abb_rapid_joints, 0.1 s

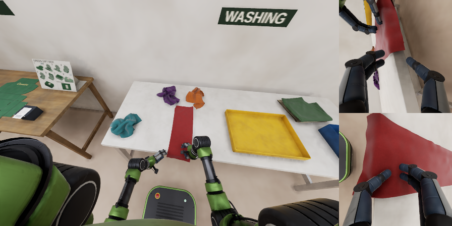R joints -16 -8 106 16 -108 -2, 431 -51 25, 41 40 -82, 85 15 50, 17, tips 0 -18 145, 12 16 146, -12 16 147. L joints -1 -30 110 20 -61 -51, 377 94 5, 65 -65 -41, -29 29 -91, 46, tips 0 32 145, 12 -31 147, -12 -31 147. Torso joints 642. Base. Head 8 52. Camera 105 11 861, 61 9 -79, 14 -99 0
T_ROB_R: MoveAbsJ [-15.7,-7.5,106.5,16.4,-108.5,-1.7], vmax, fine, tool0;
T_ROB_R: g_MoveTo 16.7;
T_ROB_R: Set_thumb [0.0,-17.8,145.0];
T_ROB_R: Set_index [11.5,16.1,146.2];
T_ROB_R: Set_middle [-11.5,15.9,146.8];
T_ROB_L: MoveAbsJ [-1.2,-30.3,109.6,20.1,-61.4,-50.9], vmax, fine, tool0;
T_ROB_L: g_MoveTo 46.3;
T_ROB_L: Set_thumb [0.0,32.2,145.5];
T_ROB_L: Set_index [11.5,-31.1,146.6];
T_ROB_L: Set_middle [-11.5,-31.4,146.8];
Set_torso [642.2];
Set_base [0.0,0.0,0.0];
Set_head [8.0,52.0];

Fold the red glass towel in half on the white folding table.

T_ROB_R: MoveAbsJ [-15.7,-7.6,106.2,16.3,-108.2,-1.8], vmax, fine, tool0;
T_ROB_R: g_MoveTo 23.5;
T_ROB_R: Set_thumb [0.0,-24.6,146.8];
T_ROB_R: Set_index [11.5,16.2,146.1];
T_ROB_R: Set_middle [-11.5,16.6,146.0];
T_ROB_L: MoveAbsJ [-4.3,-29.5,107.9,19.3,-59.5,-47.9], vmax, fine, tool0;
T_ROB_L: g_MoveTo 51.3;
T_ROB_L: Set_thumb [0.0,35.2,145.5];
T_ROB_L: Set_index [11.5,-33.6,146.6];
T_ROB_L: Set_middle [-11.5,-33.5,146.9];
Set_base [0.1,0.0,0.0];
